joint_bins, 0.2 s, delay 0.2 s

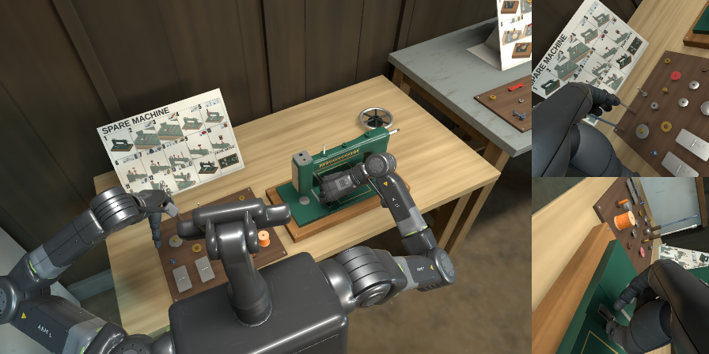R joints 10 48 18 108 -87 89 92, 423 -358 55, 45 9 -89, -3 100 8, 7, tips 15 32 123, 15 62 125, 7 45 65, -10 43 57, -22 41 53. L joints 95 44 -50 132 81 -101 56, 383 122 267, 0 0 -100, -91 42 0, 96, tips 15 12 123, 21 -106 124, 4 -106 125, -13 -107 122, -28 -104 102. Torso joints 205. Base. Camera -244 28 1036, 64 -19 -75, -37 -93 -8

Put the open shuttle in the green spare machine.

129 129 128 128 129 128 129 35 128 127 128 128 128 128 128 128 128 128 128 128 128 128 128 128 128 128 128 128 128 128 255 128 128 128 128 128 128 128 128 128 128 128 128 128 128 128 128 128 128 128
